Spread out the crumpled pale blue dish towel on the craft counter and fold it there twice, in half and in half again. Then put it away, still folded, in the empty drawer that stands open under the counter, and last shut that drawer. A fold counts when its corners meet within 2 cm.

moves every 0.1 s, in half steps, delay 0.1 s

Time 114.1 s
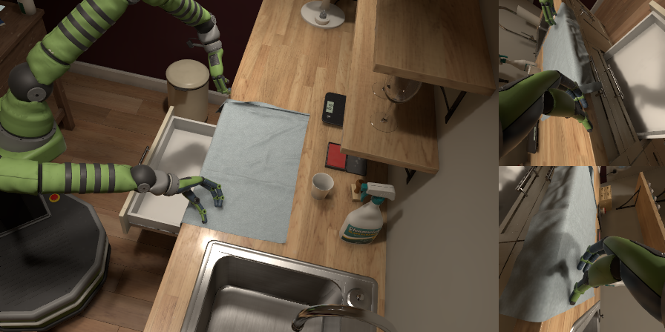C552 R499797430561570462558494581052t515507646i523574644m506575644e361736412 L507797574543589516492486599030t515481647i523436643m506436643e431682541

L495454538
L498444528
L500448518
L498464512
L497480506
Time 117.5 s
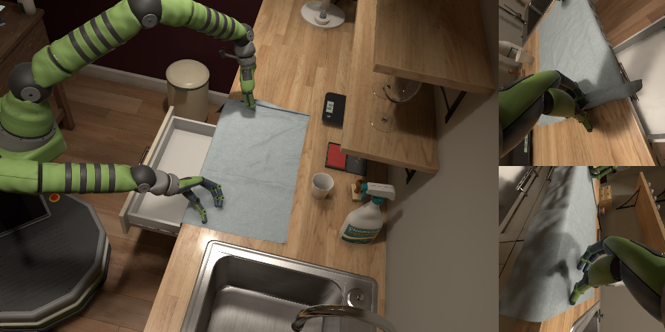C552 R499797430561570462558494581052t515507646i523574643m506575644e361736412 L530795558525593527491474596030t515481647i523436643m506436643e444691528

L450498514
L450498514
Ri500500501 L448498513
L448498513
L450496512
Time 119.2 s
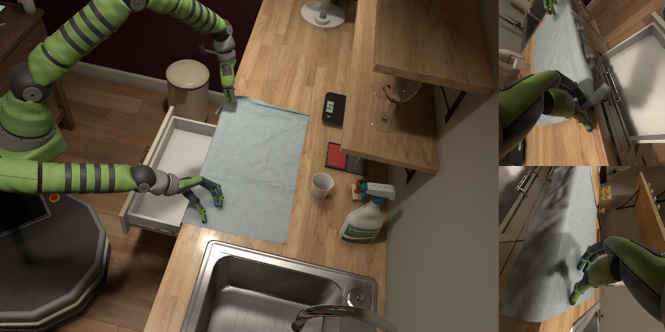C552 R499797430561570462558494582052t515507646i523574644m506575644e361736412 L513796562528593525491476597030t515481647i523437643m506436643e435681532

L512500498i500499501
Ri500500499 L523500493500500498500
L532500490
L538500487
L540500487i500497502
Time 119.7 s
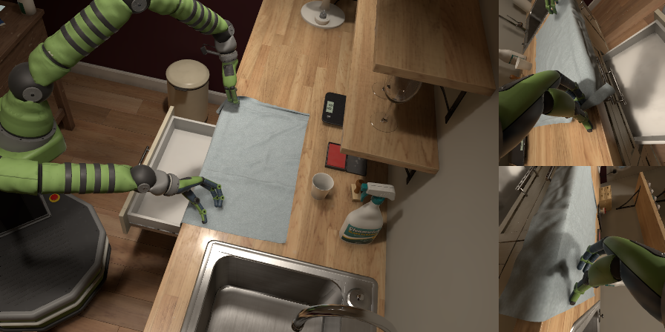C552 R499797430561570462558494581052t515507646i523575643m506575644e361736412 L516796561529593524491477597029t515481647i523438643m506436643e437682532

L536500489
Ri500499501 L529498492i500496502
L515496496
L500492500i501495501
L481492506501500496500
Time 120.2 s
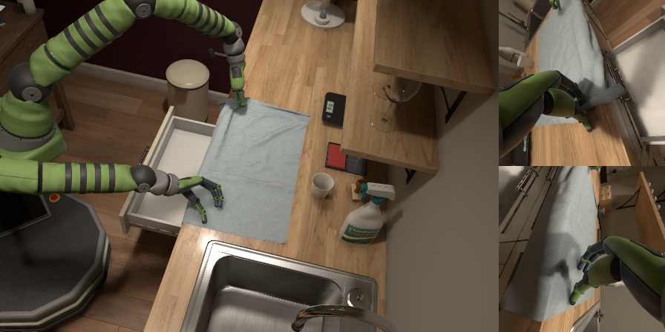C552 R499797430561570462558495581052t515507646i523574644m506575644e361736412 L523796559529593524491477597029t515481647i523438644m506436643e439686531

Ri501500500 L467492508
L454494510503502494500
L450494512503502492500i500500499
L448496513503502492500i500502499
L448498513503502492500i500503499
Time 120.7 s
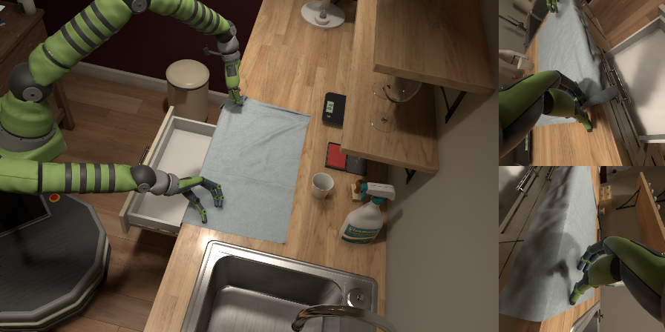C552 R499797430561570462558494581052t515507646i523574644m506575644e361736412 L518795561532592525491477597031t515481647i524434645m506436643e436682532

L448500509501502492500
L450502510501502492500
L457504508501502492500
L465506508
L475504505501502496500
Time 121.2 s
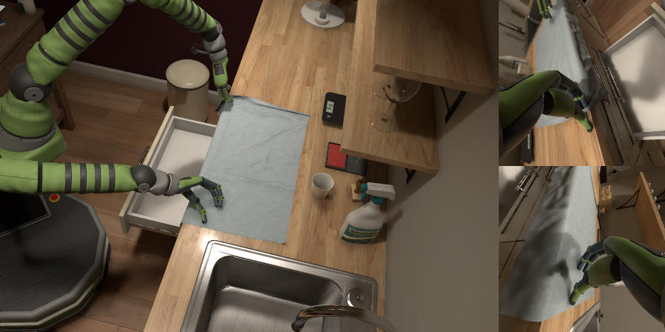C552 R499797430561570462558494581052t515507646i523574644m506575644e361736412 L509795563537589526491476597030t515481647i524437644m506436643e430676533

hold
Ri501500501
hold
hold
hold
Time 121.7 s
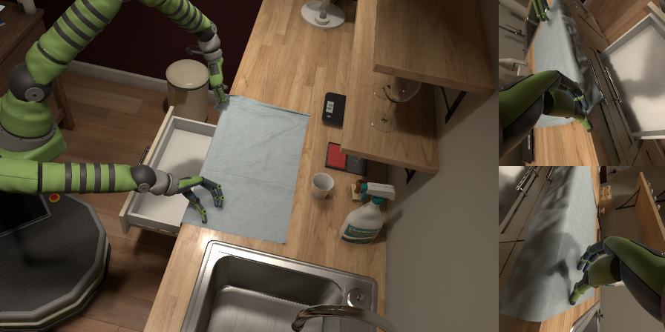C552 R499797430561570462558494581052t515507646i523574644m506575644e361736412 L506796564539589526491476597030t515481647i524437644m506436643e429675534

hold
hold
hold
Ri500501500
hold
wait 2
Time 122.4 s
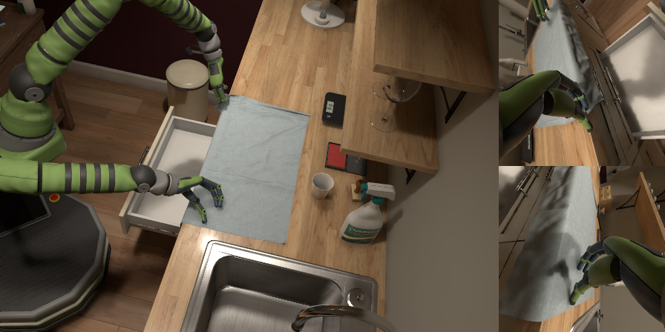C552 R499797430561570462558494582052t515507646i523574644m506575644e361736412 L506796564538589526491476597030t515481647i524437644m506436643e429675534

hold
Ri501500500
hold
hold
hold
hold
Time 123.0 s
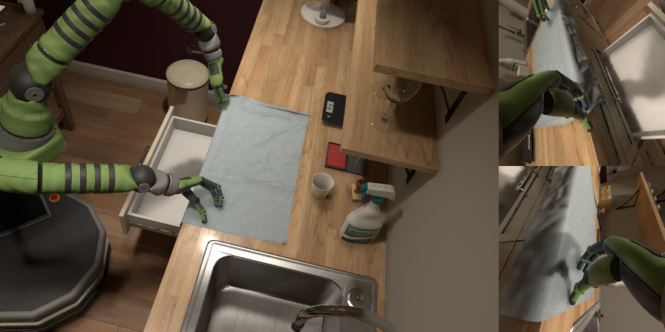C552 R499797430561570462558494581052t515507646i523574644m506575644e361736412 L506796564538589526491476597030t515481647i524437644m506436643e429675534

hold
hold
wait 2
L492498497495502505500
L487500492491506511500
Ri500501500 L476502487483512520500
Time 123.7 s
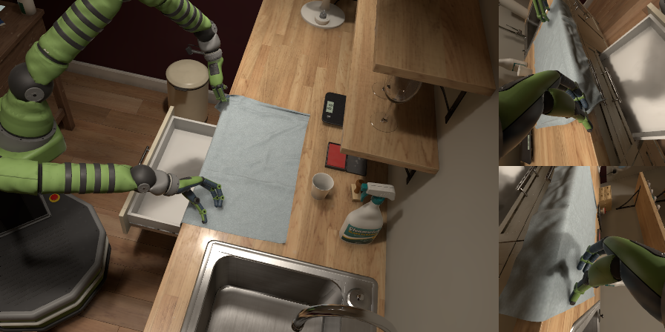C552 R499797430561570462558494581052t515507646i523574644m506575644e361736412 L506796563538589525492477597030t515481647i524437644m506436643e429675534

L470506484478516527500
L470516484478520531500
L475526489478522531500
L483540492482522530500
L488548496484518526500
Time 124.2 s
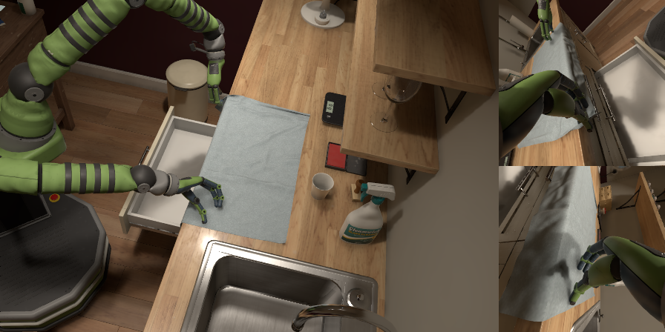C552 R499797430561570462558494581052t515507646i523575644m506575644e361736412 L501800560523597509506490599030t515481647i524437644m506436643e434681536

Ri501500500 L494552499489514519500
L496550499
L498542500e524542503
L496532499
hold
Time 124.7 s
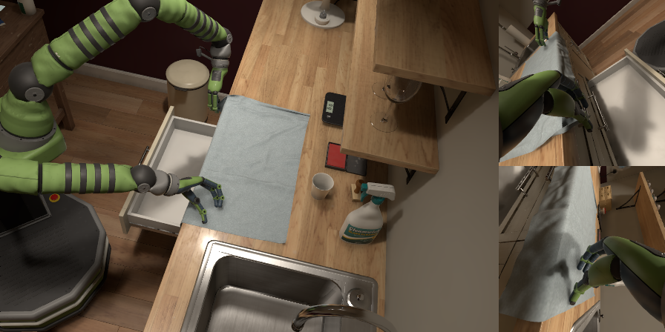C552 R499797430561570462558494581052t515507646i523574643m506575644e361736412 L499809559513599502515496599030t515481647i524437644m506436643e440693539

L498508500
L498502500
hold
Ri500500501
hold
Lt500497500i500503500m500502500
Lt500495500i500505500m500504500
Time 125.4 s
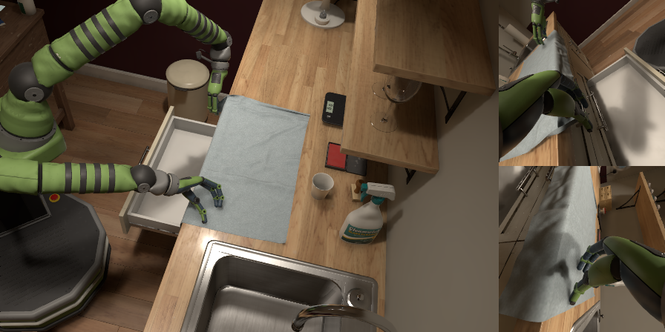C552 R499797430561570462558494581052t515507646i523574644m506575644e361736412 L499811559513599502515496599030t515481647i524437644m506436643e442695539

Lt500495500m500504500
Lt500495500i500505500m500504500
Lt500495500i500505500m500504500
Lt500495499i500505500m500504500
Lt500495499i500505500m500504500
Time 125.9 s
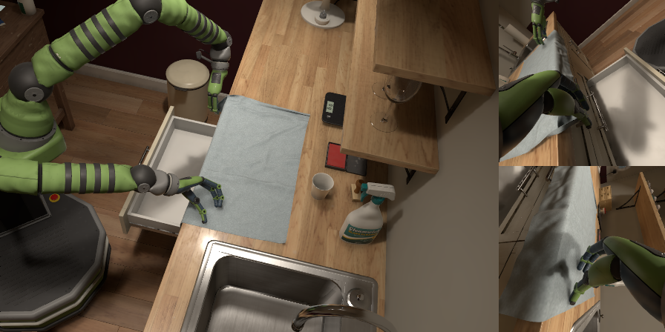C552 R499797430561570462558494582052t515507646i523574644m506575644e361736412 L499811559513599502515496599016t515474647i524445644m506443643e442695539

Lt500495499i500505500m500504500
Lt499495499i500505500m500504500
Lt499495499i499505500m500504500
Ri501501500 Lt500495499i499505500m500504500
Lt500495499i500506500m500504500
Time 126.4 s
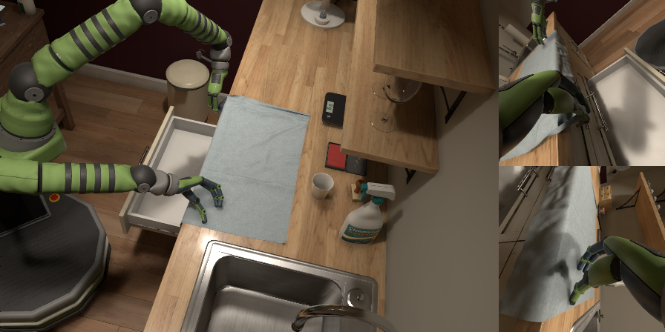C552 R499797430561570462558494582052t515507646i523574644m506575644e361736412 L499811559513599502515496599000t515464646i523451644m506449643e442695539

Lt500495499i500506499m500505500
Lt500499500i500508499m500505500
Li499503499m500506500
Ri501500500 Lt500495499i498506497m500502498
Lt501488499i497507496m500502497
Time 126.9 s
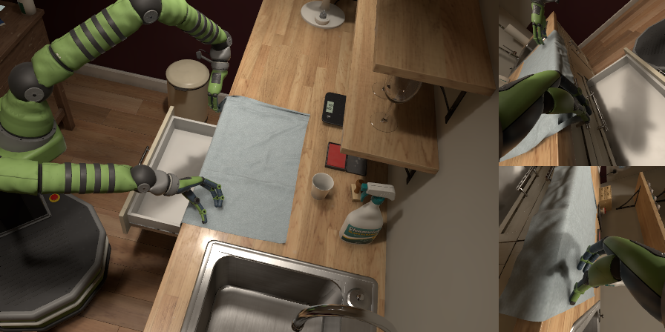C552 R499797430561570462558494581052t515507646i523575644m506575644e361736412 L499811559513599502515496599000t515465646i524455645m506452645e442695539

Lt501484498i497509495m500503496
L498498502m500505497
L497498508500506502500
L498498514498512504500
L499498524497524506500
L500500532497532506500
